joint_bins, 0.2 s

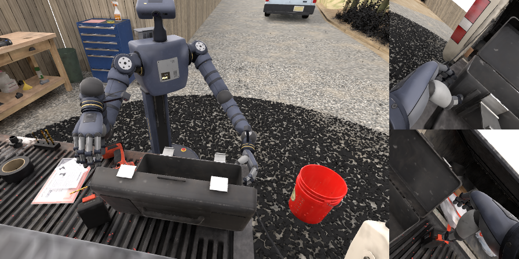R joints 36 37 14 112 19 -98 9, 552 -484 272, 29 -19 -94, 88 -34 34, 78, tips 15 1 125, 21 93 126, 4 94 125, -13 94 121, -27 95 107. L joints 50 4 -40 41 105 -27 2, 738 -51 64, 6 -96 -29, -100 -6 0, 39, tips 15 -20 124, 21 -75 126, 4 -71 125, -13 -68 122, -28 -70 109. Torso joints 655. Camera 1073 -500 702, -65 46 -60, 58 82 0

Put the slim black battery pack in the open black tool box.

125 135 137 98 153 135 102 206 128 128 128 128 128 128 128 128 128 128 128 128 128 128 128 128 128 128 128 128 128 128 61 128 128 128 128 128 128 128 128 128 128 128 128 128 128 128 128
